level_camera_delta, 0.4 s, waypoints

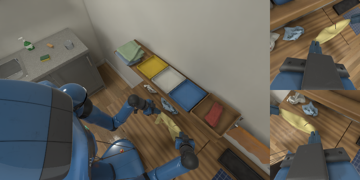R 212 857 207, 11 72 69, 99 0 -15, 2. L 85 858 362, 68 73 -4, -6 0 -100, 2. Base. Camera 1138, -7 84 54, 100 9 0

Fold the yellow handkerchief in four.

R500500500500500500498 L500500500500500500498 B500500500
